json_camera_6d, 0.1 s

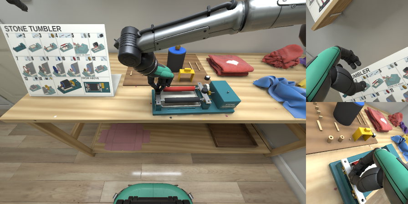R 20 -58 429, 0 64 77, 77 -50 41, 0, tips 25 43 120, 22 52 125, 6 58 127, -10 43 55, -22 42 51. L -335 -270 259, -9 20 98, 15 97 -18, 38, tips 15 -20 125, 24 -73 125, 6 -73 125, -10 -40 66, -21 -39 59. Base. Head 0 34. Camera 374, 0 -65 -76
{"right": {"position": [0.020, -0.058, 0.429], "rotation": [-0.644, -0.589, 0.489, 0.765, -0.496, 0.410], "gripper": 0.000, "thumb": [0.025, 0.043, 0.120], "index": [0.022, 0.052, 0.125], "middle": [0.006, 0.058, 0.127], "ring": [-0.010, 0.043, 0.055], "little": [-0.022, 0.042, 0.051]}, "left": {"position": [-0.335, -0.270, 0.259], "rotation": [0.984, -0.130, 0.120, 0.150, 0.972, -0.183], "gripper": 0.038, "thumb": [0.015, -0.020, 0.125], "index": [0.024, -0.073, 0.125], "middle": [0.006, -0.073, 0.125], "ring": [-0.010, -0.040, 0.066], "little": [-0.021, -0.039, 0.059]}, "base": [0.000, 0.000, 0.000], "head": [0.001, 0.600]}

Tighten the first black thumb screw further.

{"right": {"position": [0.018, -0.059, 0.419], "rotation": [-0.650, -0.580, 0.491, 0.760, -0.498, 0.419], "gripper": 0.000, "thumb": [0.020, 0.054, 0.116], "index": [0.020, 0.040, 0.120], "middle": [0.005, 0.041, 0.119], "ring": [-0.011, 0.043, 0.055], "little": [-0.022, 0.042, 0.050]}, "left": {"position": [-0.335, -0.269, 0.257], "rotation": [0.984, -0.130, 0.119, 0.151, 0.972, -0.181], "gripper": 0.038, "thumb": [0.015, -0.020, 0.125], "index": [0.024, -0.073, 0.125], "middle": [0.006, -0.074, 0.125], "ring": [-0.010, -0.040, 0.066], "little": [-0.021, -0.039, 0.059]}, "base": [0.000, 0.000, 0.000], "head": [0.001, 0.600]}
